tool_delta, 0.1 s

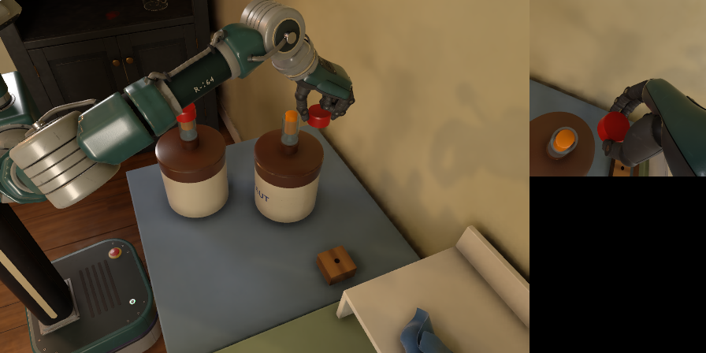R 107 433 582, -2 99 12, 97 -1 26, 36, tips 15 22 124, 24 72 125, 6 73 125, -10 43 56, -22 42 51. Camera 1491, 1 72 69, 100 -1 0

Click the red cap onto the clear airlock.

R526480501500500497486t502525493i498488497m500489497r500500500l500500500
